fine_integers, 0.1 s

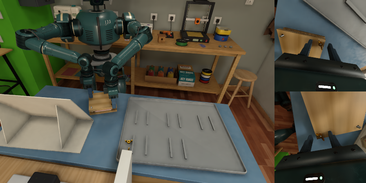R 433 -92 53, 1 0 -100, 100 -2 1, 52. L 552 28 56, 0 1 -100, 100 0 0, 52. Base. Camera 1225 -16 620, -78 21 -59, 24 97 3
43267,-9216,5348,22312,21979,127,5216,55172,2762,5564,-22158,-22205,-53,5212,0,0,0

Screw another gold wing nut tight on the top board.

43265,-9194,5363,22333,21960,129,1216,55168,2778,5550,-22175,-22183,-50,1212,9,15,1
